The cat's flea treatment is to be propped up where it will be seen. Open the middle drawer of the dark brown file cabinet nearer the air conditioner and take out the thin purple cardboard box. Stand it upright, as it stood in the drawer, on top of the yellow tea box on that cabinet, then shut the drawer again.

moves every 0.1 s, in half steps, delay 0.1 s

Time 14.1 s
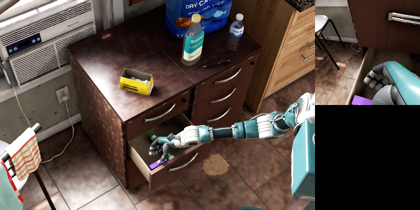C554 R513929491457577453445519582046t515517624i521577625m504577625r488578622l472580609e628866491

R502536499e484502489
R500528500502500499500e486502493
R500524500e486500493
R498524501t499498500
R499522503
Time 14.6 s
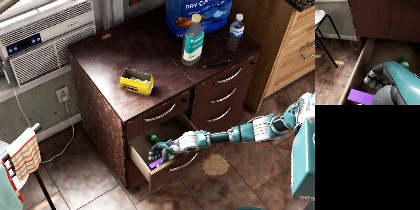C554 R513939492457578454445519582044t516518624i521577625m504577625r488578622l472580609e624866488

R500514500
Rt497497501
hold
Rt497497500
hold
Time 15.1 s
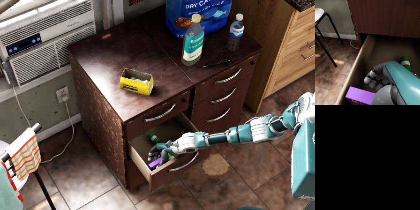C554 R513942492457578454446519582046t515517625i521577625m504577625r488578622l472580609e622866487

Rt499504500i500497501m500496500r500497500l500495500
Rt500506500i500496501m500495500r500495500l500494500
R503498497i500495500m500495500r500495500l500494500
Rt500506500i500493500m500495500r500495500l500494500
R503498497t500505500i500494500m500495500r500495500l500494500
Rt500505500i500494500m500495500r500495500l500495500
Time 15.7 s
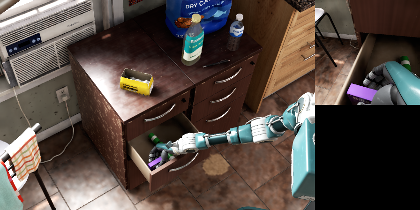C554 R513942492457578454446519582033t515523625i521572626m504571626r488572622l473573609e622866487

R503498497t500506500i500494500m500495500r500495500l500495500
Rt500506500i500494500m500495500r500495500l500495500
R503498497t500506500i500494500m500494500r500495500l500495500
Rt500502499i500498499m500499499r500494500l500495500
Rt500508498i499496499m500499499r500493500l500496500
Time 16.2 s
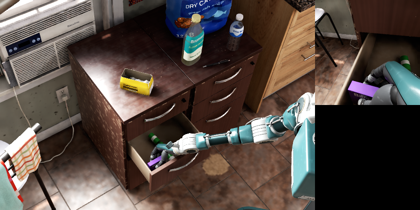C554 R513942491457578454446519582019t515529625i521563626m504564626r488564622l473564609e623866486

Rt501514496i499494498m500498499r500498499
Rt501518495i499492498m500497499r500498499
Ri500491497r500498499
Ri500490497m500496499r500498499l500498500
R500494500t500516495
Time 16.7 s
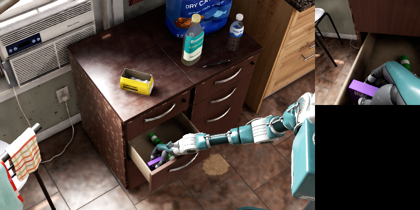C554 R514942491457578454446519582017t516531625i521563626m504563625r487561622l473560609e623866486

R501474502l500499500
R502450504
R501430506
R501416506
R502402505e523488538
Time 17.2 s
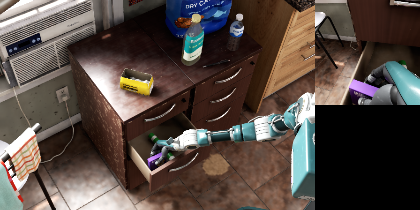C554 R513933492457578454446518582017t516531625i521563626m504562625r487561622l472559609e627866489

R504392505e521484541
R504386505501500502500e517482538
R503382507502500504500e513482538
R506382508502498505500e511480539
R509382511505496506500e509476540
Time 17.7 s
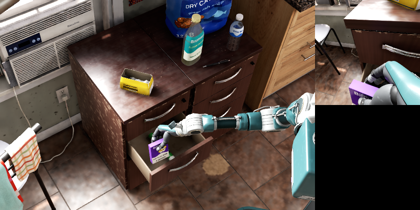C554 R514904494456578455446517582017t516531625i521563626m504562625r487561622l472559609e632862499

R510380513506496508500t499516495r501499500e509474540
R511380515508496512500e509474540
R510388513508496512500e507474536
R510398513508496512500e504474533
R509412511505496511500
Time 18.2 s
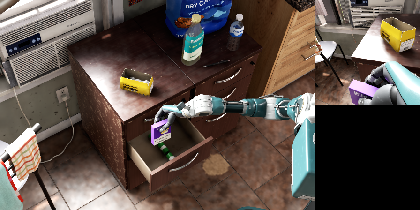C554 R516873498451576458442507581017t516531625i521563626m504563625r488562622l472560609e635856509

R509426509504498509500
R507442506502498505500
R503458503503498503500
R503478501
R502492499501500502500
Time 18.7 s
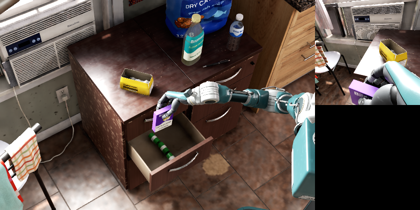C554 R518855500447574460440500580017t516531625i521563626m504563625r488562622l472560609e635851514

Rt498516495m500496498l501499500
hold
R498494501
R493480514500496500500
R485460531502492499500
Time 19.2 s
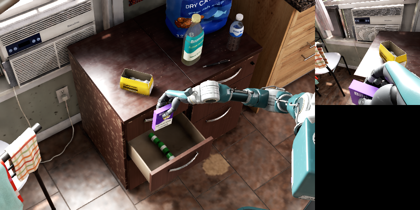C554 R518853501446574460440500580017t515531625i521563626m504562625r488562622l473560609e634851514

R475438546504486498500
R467424559504482498500
R462420572504480500500
R457424581504476500500
R451440592506472499500
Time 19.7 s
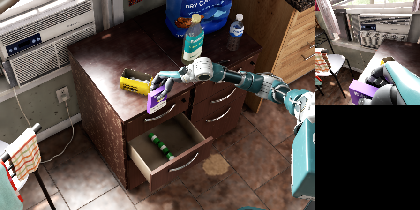C554 R510837514452576455430498572017t515531625i521563626m504562625r488562622l473560609e626839524

R446460599508470499500
R446482599506470499500
R449496593506472499500
R457508581506478499500
R462518567504484500500
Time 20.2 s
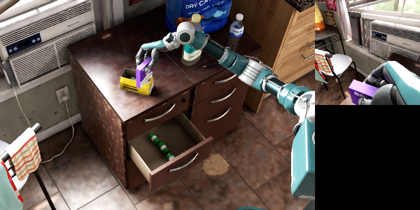C554 R497829541466578448414496551017t515531625i521563626m504562625r488562622l473560609e607823526

R470524551504490500500
R479522536504494500500
R490514517
R499506503
hold
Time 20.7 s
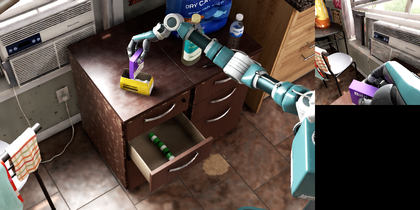C554 R490833554471580447409495542017t515531625i521563626m504562625r488562622l473560609e592811522

hold
hold
hold
R504498494
hold
R504498494t498515495l499499500
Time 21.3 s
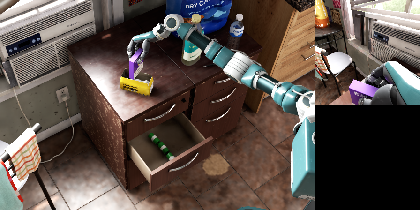C554 R490834554471580448410495543017t515531625i521563626m504562625r488562622l473560609e592811522

hold
hold
hold
R502510495499500498500
R500520491500500496500i500491497l501498499
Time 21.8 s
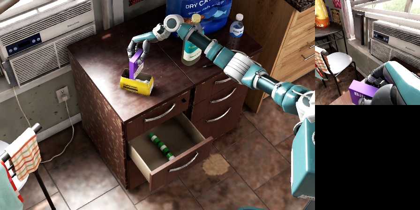C554 R490834554471580448410495543017t515531625i521563626m504562625r488562622l472560610e592812522

R500520491
R502514495
R504508498
hold
hold
